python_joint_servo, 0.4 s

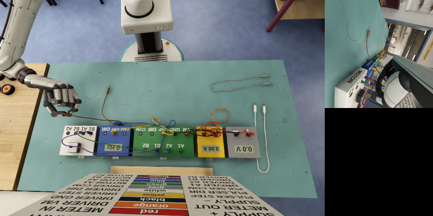R joints 46 49 71 -78 -105 16, 716 -304 133, 89 19 -41, -22 97 -2, 0, tips 24 54 155, 26 78 157, 9 64 89, -14 61 80, -31 59 72. Torso joints 495. Base. Camera 933 100 774, -32 -2 -95, 8 100 -5
arm.servo_j([0.802, 0.858, 1.238, -1.362, -1.831, 0.280])
arm.gripper.move(0.000)
arm.move_thumb(0.024, 0.054, 0.155)
arm.move_index(0.026, 0.078, 0.157)
arm.move_middle(0.009, 0.064, 0.089)
arm.move_ring(-0.014, 0.061, 0.080)
arm.move_little(-0.031, 0.059, 0.072)
torso.move(0.495)
base.move(0.000, 0.000, 0.000)

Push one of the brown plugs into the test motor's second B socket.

arm.servo_j([0.786, 0.984, 1.136, -1.226, -1.800, 0.225])
arm.move_thumb(0.026, 0.065, 0.149)
arm.move_index(0.028, 0.067, 0.151)
arm.move_ring(-0.014, 0.061, 0.079)
arm.move_little(-0.031, 0.059, 0.073)
